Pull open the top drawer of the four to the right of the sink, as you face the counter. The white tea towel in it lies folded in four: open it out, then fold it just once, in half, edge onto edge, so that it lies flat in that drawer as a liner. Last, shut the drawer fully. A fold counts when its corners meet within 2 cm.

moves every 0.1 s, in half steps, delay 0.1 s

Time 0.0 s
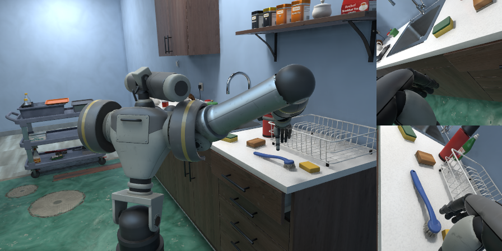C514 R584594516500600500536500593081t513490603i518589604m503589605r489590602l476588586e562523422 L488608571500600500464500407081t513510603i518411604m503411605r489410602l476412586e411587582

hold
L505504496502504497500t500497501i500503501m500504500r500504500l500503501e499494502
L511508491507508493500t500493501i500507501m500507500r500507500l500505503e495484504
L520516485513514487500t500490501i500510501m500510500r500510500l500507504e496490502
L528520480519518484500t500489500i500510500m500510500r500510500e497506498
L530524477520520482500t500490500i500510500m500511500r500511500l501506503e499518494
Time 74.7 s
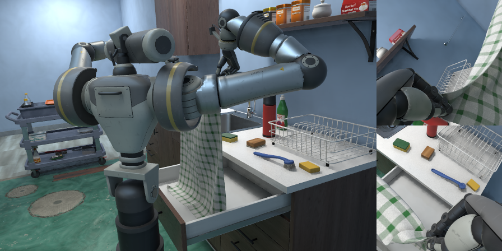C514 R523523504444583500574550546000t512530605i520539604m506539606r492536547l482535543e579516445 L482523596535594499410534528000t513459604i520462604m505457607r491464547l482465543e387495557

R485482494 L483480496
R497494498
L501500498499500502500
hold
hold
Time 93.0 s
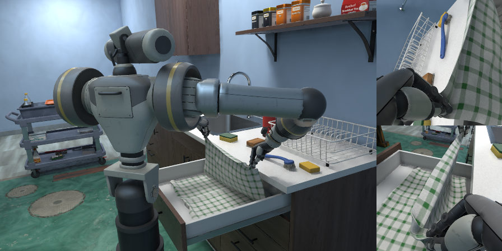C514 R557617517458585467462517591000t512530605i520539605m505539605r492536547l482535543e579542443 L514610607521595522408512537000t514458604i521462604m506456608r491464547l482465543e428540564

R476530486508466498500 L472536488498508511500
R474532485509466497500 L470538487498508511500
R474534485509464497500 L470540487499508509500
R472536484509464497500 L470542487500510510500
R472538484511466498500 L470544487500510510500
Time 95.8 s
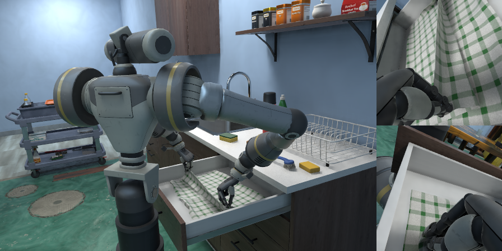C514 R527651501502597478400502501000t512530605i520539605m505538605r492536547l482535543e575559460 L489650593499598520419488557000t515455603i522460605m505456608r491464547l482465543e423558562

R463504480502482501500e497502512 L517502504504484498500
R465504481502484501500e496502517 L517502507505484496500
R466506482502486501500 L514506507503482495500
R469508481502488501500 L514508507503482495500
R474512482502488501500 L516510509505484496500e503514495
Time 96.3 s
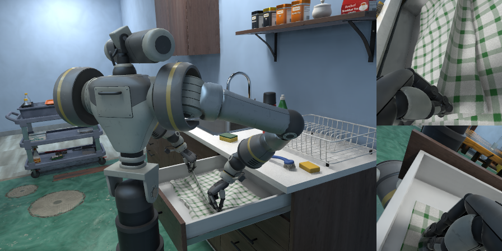C514 R517652497503598481401501486000t512530605i520539605m505538605r492536547l482535543e573560464 L493651594499598522411489544000t515455603i522460605m506456608r491464547l482465543e424558561

R475514483500490500500 L518512510505484496500t501481490
R477514484499492502500t503528487 L518514510506482495500
R480514484499492502500 L516512511508484496500
R482512483498494499500 L514510512507486497500
R489508488 L505506513
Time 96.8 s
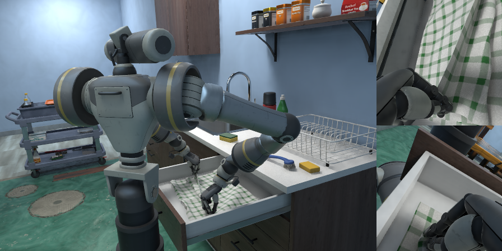C514 R511656495503599484402500478000t512530605i520539604m505537605r492536547l482535543e572563466 L498655594498597525405490531000t515454603i522459605m506457608r491464547l482465543e427561559

R495504489 L501500513
hold
R501500488497498501500
hold
R500502490
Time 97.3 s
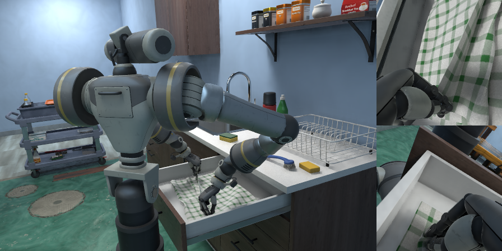C514 R510656495504599484403500477000t512530605i520539604m505537605r492536547l482535543e571564467 L498656594498597526405490529000t515454603i522459605m506457608r491464547l482465543e427562559

hold
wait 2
L499496504
L501496496
L500498493
L502498494
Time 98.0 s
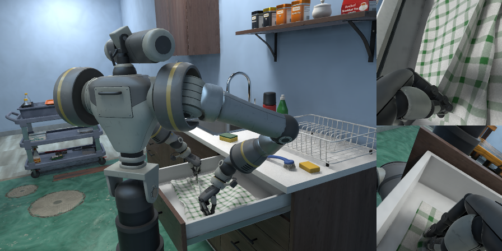C514 R510656495504599484403500477000t512530605i520539604m505537605r492536547l482535543e571564467 L498656592498596526405490529000t515454603i522459605m506457608r491464547l482465543e427560560

L501498498500498500500
hold
hold
L502496504
Lt500490495i496507497m499510493r500500501l500500501
L502496504t498509501i498495500m500496497r500501503l500501503
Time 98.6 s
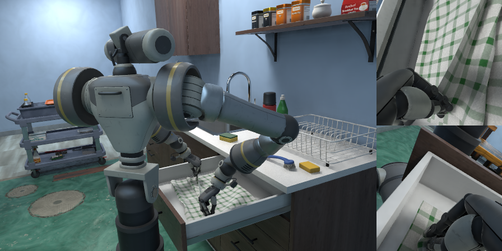C514 R510656494504599483403500477000t512530605i520539604m505537605r492536547l482535543e571564467 L498655591498597526405490528000t515454603i522459605m506457608r491464547l482465543e427559560

L501496503t498522502i499485501m499485499r500502507l501502506
L501496503t497528502i499485500m498485498r500501504l501501504
L501496503t498531503m499486499
Lt499514501i498492500m500495499r500500502l500500501
L501498498t500503500i498495500m500499500
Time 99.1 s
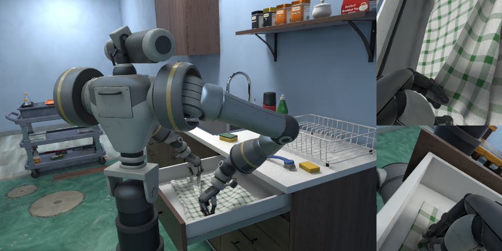C514 R510656494504598483403500477000t512530605i520539604m505538605r492536547l482535543e571564466 L498655592498596526405490528027t512481604i521443605m505440605r491466552l482467548e427559560

L501498498t500498500m500502500r500501502l500500501
Lr500500502l500500501
Li500500499
Lm500502500
Li500501500
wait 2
L496488502m501501500e488496504
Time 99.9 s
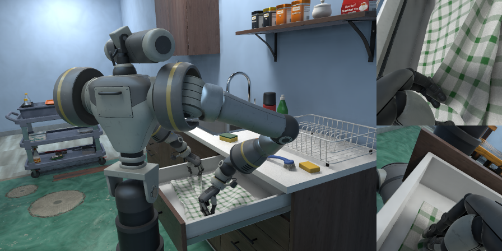C514 R510656494504598483403500477000t512530605i520539604m505538605r492536547l482535543e571564467 L498654592498596526405490528027t512481604i520441605m505442605r491466556l482467550e427558560

L495476504e479488510
L492472504e482478512
L491472503i500501500
L484474501498494499500m500500499
L476478496499488497500
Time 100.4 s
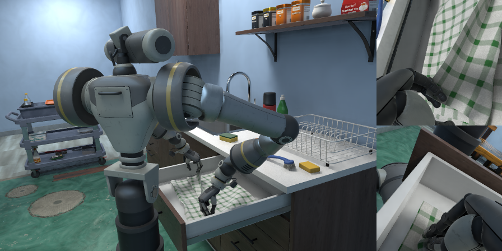C514 R510656494504598483403500477000t512530605i520539604m505537605r492536547l482535543e571564467 L497648592498596526404491528027t512481604i520441605m506442606r491466556l482467550e422552563

L466486489498480496500
L458494483496474495500
L464498482496478495500
L471498485496482495500
L475500487498484496500m500500501e493480503
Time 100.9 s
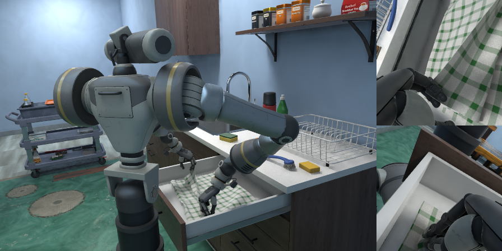C514 R510656494504598483403500477000t512530605i520539604m505538605r492536547l482535543e571564467 L487645589498597523401495510027t512481604i520441605m506441605r491466556l482467550e420540566

L476500489498486496500e481490504
L467500485498480496500e469494506
L459500482496474495500e462492506
L462500481495478497500e463496504
L473500486497484498500e470500501
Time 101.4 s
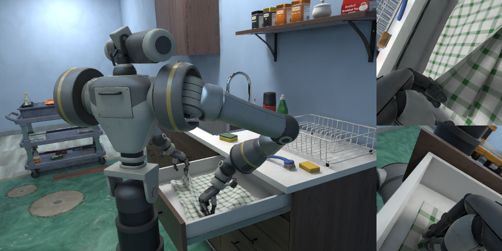C514 R510656494504598483403500477000t512530605i520539604m505538605r492536547l482535543e572564466 L478645585498598520400500490027t512481604i520442605m506441606r491466556l482467550e412537567

L486500493499490497500
hold
hold
hold
hold
hold
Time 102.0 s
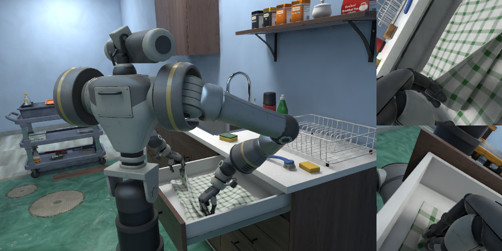C514 R510656494504598483403500477000t512530605i520539604m505538605r492536547l482535543e571564467 L476645583498598520401501484027t512481604i520442605m506441606r491466556l482467550e409538567

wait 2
L519502508499506502500
L539506514501514503500
L550510520502518501500
L550510520502518501500
L545514519503516502500
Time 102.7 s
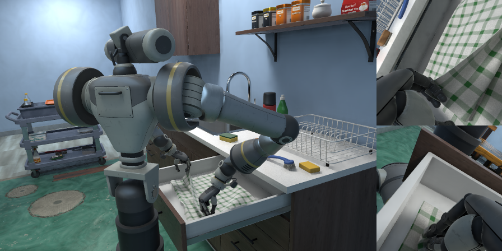C514 R510656494504598483403500477000t512530605i520539604m505538605r492536547l482535543e571564467 L485647587499598520400499497027t512481604i520442605m506441606r491466556l482467550e417542566

L544518518503514502500
L539522514502512501500i500499500
L531524514502510501500
L525526513502508501500m500500499
L522522510502508501500
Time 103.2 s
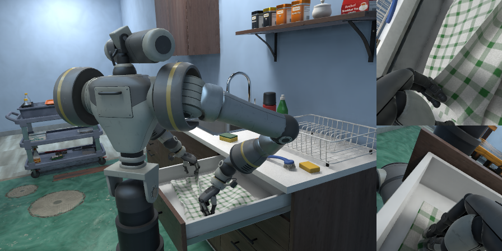C514 R510656494504598483403500477000t512530605i520539604m505538605r492536547l482535543e571564467 L495653591499598522400498508027t512481604i520441605m506441606r491466556l482467550e426551563

L513514506
hold
hold
Lm499502500
hold
hold
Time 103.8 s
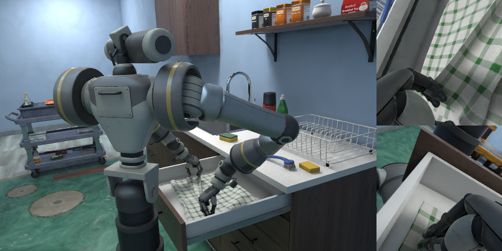C514 R510656494504598483403500477000t512530605i520539604m505538605r492536547l482535543e571564467 L497655592500597523401497510027t512481604i520441605m505441605r491466556l482467550e428554561

hold
L501500503i499500501m501501500
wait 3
Li497495499
Li497490500
Li498490500
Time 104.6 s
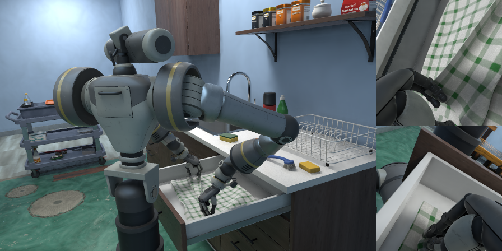C514 R510656494504598483403500477000t512530605i520539604m505537605r492536547l482535543e571564467 L497655592500597523401497510028t512481604i519439606m505441606r491466556l482467550e428554561

Li498490500
Li499490500
Li499490500
Li499490499
Li499490499
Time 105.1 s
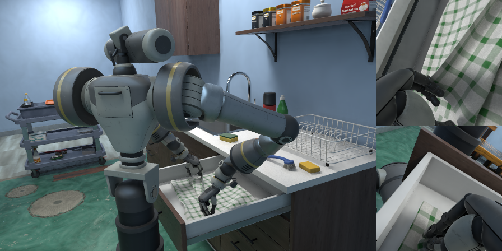C514 R510656494504598483403500477000t512530605i520539604m505537605r492536547l482535543e571564467 L497655592500597523401497510034t512481604i519429606m505438606r491466556l482467550e428554561

Li498490498
Li498491498
Li498494499
hold
Li498497499
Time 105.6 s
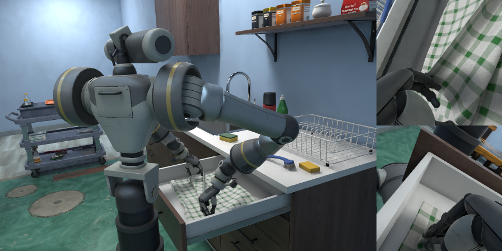C514 R510656494504598483403500477000t512530605i520539604m505537605r492536547l482535543e571564467 L497655592500597523401497510040t512481604i519414604m505441605r491466556l482467550e428554561

Li498496499
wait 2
Li499498499
L496496499i499497499
L488486497i499498499
L481478496
L477476494500498500500i498499500
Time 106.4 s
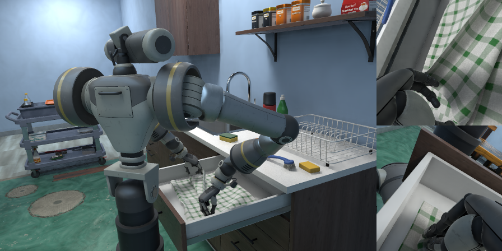C514 R510656494504598483403500477000t512530605i520539604m505538605r492536547l482535543e571564467 L495652591500597523401497510042t512481604i520410603m505441605r491466556l482467550e425551563

L474478492498492499500i498500500
L469484488497484498500i499499500
L465490488494478498500i499498499
L463494484492472497500
L462498481491468496500i499498499
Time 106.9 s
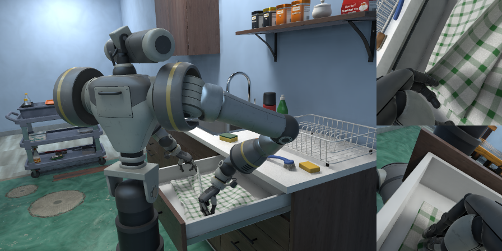C514 R510656494504598483403500477000t512530605i520539604m505538605r492536547l482535543e571564467 L486648588498598519400499494043t512481604i520408603m505442605r491466556l482467550e418543566

L461498483491468496500i499499500
L459498482492468497500
L461498483492468497500i499499499
L467498485492472497500i498498499e464500502
L476498489494480498500i498498499e466504501
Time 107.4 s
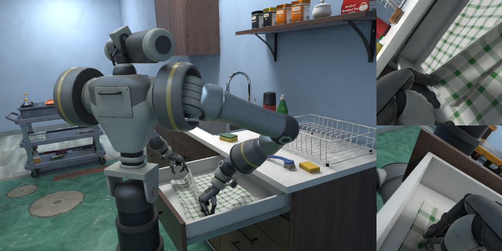C514 R510656494504598483403500477000t512530605i520539604m505538605r492536547l482535543e571564467 L475648583497599511406501465043t512481604i520407603m505442605r491466556l482467550e409541567

L483498493496486499500
L492498497
hold
hold
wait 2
L498504503503500499500t500508500i499531502m500489500
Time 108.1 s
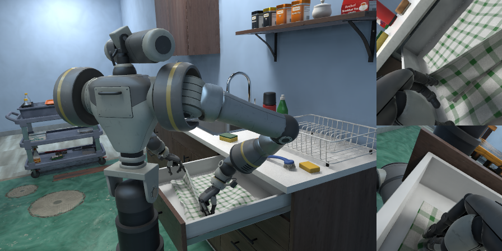C514 R510656494504598483403500477000t512530605i520539604m505538605r492536547l482535543e571564467 L473648582496600509409500460044t512481604i520406602m505442605r491466556l482467550e406541567

L493510507506500502500i499534500m500487499e489514498
L490512508505498503500i499529496m500487499e489518498
L491514506505498503500i500504499m500497500
L494514505508500503500i500494502m500502500
L492516504508500503500e489522495
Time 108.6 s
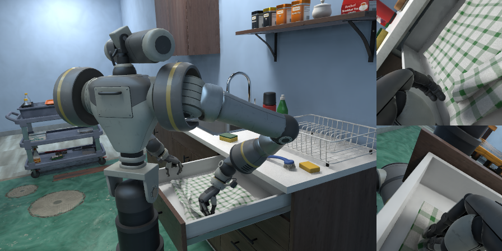C514 R510656494504598483403500477000t512530605i520539604m505538605r492536547l482535543e571564466 L471651584494599514409500459042t512488604i520437604m505430605r491466556l482467550e404545567

L493522503i500496501m500502500e485532494
L497526501e486538493
L500530500e488540489
L502528501e491538489
L500528500e492536490
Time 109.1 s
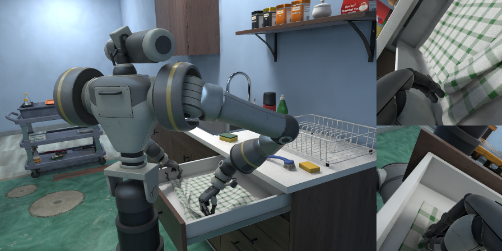C514 R510656494504598483403500477000t512530605i520539604m505538605r492536547l482535543e571564466 L470658584493598516409500459043t512488604i520433605m505432605r491466556l482467550e401555564

L498526499e495530489
L500516500
hold
hold
hold
hold
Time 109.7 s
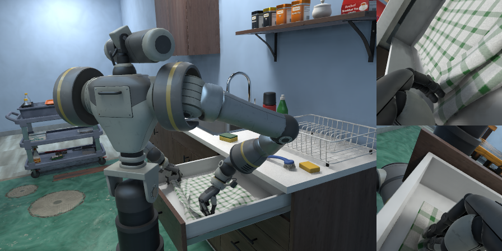C514 R510656494504598483403500477000t512530605i520539604m505538605r492536547l482535543e571564467 L470661584493598516409500459043t512488604i520433605m505432605r491466556l482467550e400559563

hold
hold
L501500498
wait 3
L502500501t500496500i500503500m500503500
L503500502501502498500t500495500i500505500m500505500
L503500502t500495500
L502500501t500496500i500504500m500504500
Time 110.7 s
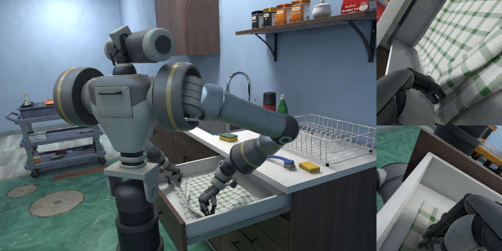C514 R510656494504598483403500477000t512530605i520539604m505538605r492536547l482535543e571564467 L471661584494598517409501460035t512484604i520437605m505436605r491466556l482467550e400559563

L504500501501500498500t500496500i500504500m500504500
L506500502t500496500i500504500m500504500
L503500502t500496500i500504500m500504500
L505500503501500498500t500496500i500504500m500504500
Lt500496500i500504500m500504500
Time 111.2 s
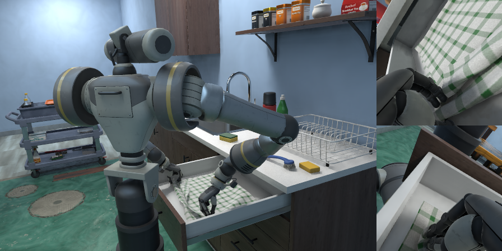C514 R510656494504598483403500477000t512530605i520539604m505538605r492536547l482535543e571564467 L472661585495598517409503460023t512479604i520443605m505442605r491466556l482467550e401560562

L503500502t500496500i500504500m500504500
L505500503501500498500t500496500i500504500m500504500
L506500502t500496500i500504500m500504500
Lt500496500i500504500m500504500
L504500501t500496500i500504500m500504500
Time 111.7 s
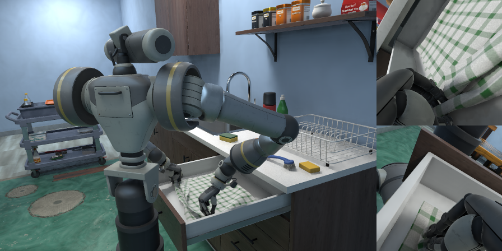C514 R510656494504598483403500477000t512530605i520539604m505538605r492536547l482535543e571564467 L473661585496598518409504460011t513473605i520449605m505448605r491466556l482467550e401561562

L504500501499500497500t500495500i500505500m500504500
L504500501t500495500i500505500m500504500
Lt500495500i500505500m500505500
L502500501t500495500i500505500m500505500
Lt500494500i500505499m500505500
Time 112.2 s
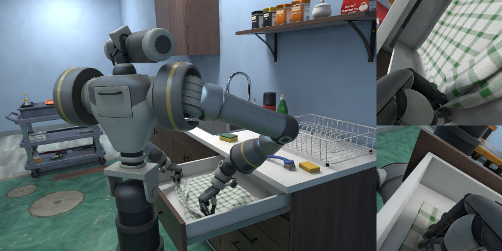C514 R510656494504598483403500477000t512530605i520539604m505538605r492536547l482535543e571564467 L474661586497598518409505460001t513468605i520455606m505454606r491466556l482467550e401561562

Lt500493499i500506498m500506499
Lt500496499m500507499
Lt500493498i499503499m500504498
Lt501486496i497504499m499507496r500500499
Lt502479493i497507497m499509494r500500497l501500498
Lt503475491i497510496m499512494
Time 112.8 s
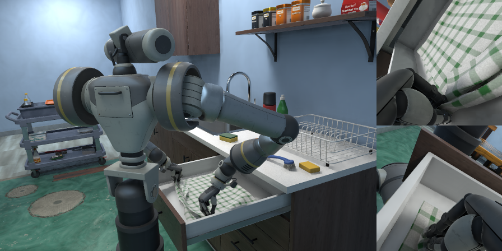C514 R510656494504598483403500477000t512530605i520539604m505538605r492536547l482535543e571564467 L474661586497598518409505460000t512467606i520457606m506455607r491466554l482467549e401561562

hold
Li496510496r500500498l501500498
Lm496513493r500500498
L502498501i496511495r500500498l500500498
L504488501498500506500r500500498l500500498
L508478503497498512500r500500498
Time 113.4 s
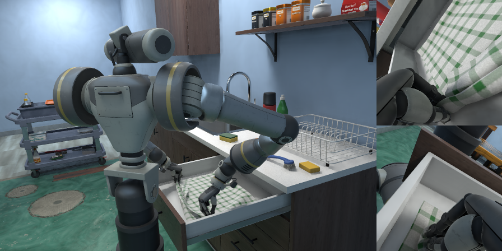C514 R510656494504598483403500477000t512530605i520539604m505538605r492536547l482535543e571564467 L474660586496598517409503460000t512466606i521457606m508454607r492466551l482467545e402559563

L511470505495498514500r500499498l500499498e535454517
L514470505491498516500r500499498e537456513
L518472505490496518500e554452510
L524474507491494520500r500499499l500499499e573450504
L528480509490494525500r500499499e584454497
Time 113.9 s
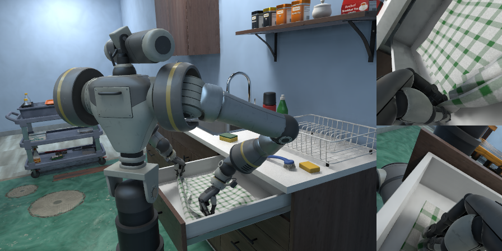C514 R510656494504598483403500477000t512530605i520539604m505538605r492536547l482535543e571564466 L478653587480597510411486457000t512466606i522457606m508454607r492465548l482466543e416547566

L528482512491496523500e582464491
L523486509492496519500r500499499e558478489
L517488504494496513500e536490493
L507496500e517498497
hold
